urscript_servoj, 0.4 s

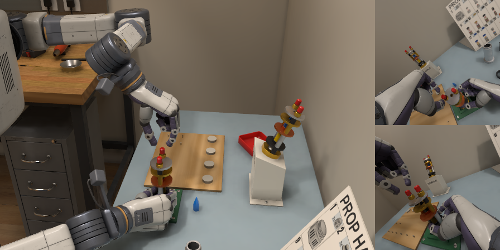R joints 20 49 -38 106 92 -18 29, 539 -107 866, 5 93 -36, 99 -1 11, 10, tips 20 29 124, 16 65 125, 6 44 75, -10 40 66, -21 39 60. L joints 93 8 -84 97 55 -94 86, 538 -81 993, 3 0 -100, -100 0 -3, 11, tips 15 -28 125, 15 -64 126, 6 -44 75, -10 -40 66, -22 -39 59. Torso joints 630. Base. Camera 677 -840 1475, -9 86 -50, 99 11 1
servoj([0.3438, 0.8527, -0.6569, 1.8585, 1.6054, -0.3215, 0.5025]) # right
rq_move(228) # right
set_thumb([0.020, 0.029, 0.124]) # right
set_index([0.016, 0.065, 0.125]) # right
set_middle([0.006, 0.044, 0.075]) # right
set_ring([-0.010, 0.040, 0.066]) # right
set_little([-0.021, 0.039, 0.060]) # right
servoj([1.6239, 0.1377, -1.4700, 1.6955, 0.9632, -1.6459, 1.5021]) # left
rq_move(227) # left
set_thumb([0.015, -0.028, 0.125]) # left
set_index([0.015, -0.064, 0.126]) # left
set_middle([0.006, -0.044, 0.075]) # left
set_ring([-0.010, -0.040, 0.066]) # left
set_little([-0.022, -0.039, 0.059]) # left
set_torso([0.630])
set_base([0.000, 0.000, 0.0000])

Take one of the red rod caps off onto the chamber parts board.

servoj([0.3427, 0.8420, -0.6669, 1.8384, 1.6015, -0.3287, 0.4872]) # right
rq_move(210) # right
set_thumb([-0.002, 0.024, 0.123]) # right
set_index([0.013, 0.068, 0.126]) # right
servoj([1.6150, 0.1370, -1.4759, 1.6851, 0.9559, -1.6354, 1.4970]) # left
rq_move(226) # left
set_index([0.015, -0.065, 0.126]) # left
set_torso([0.629])
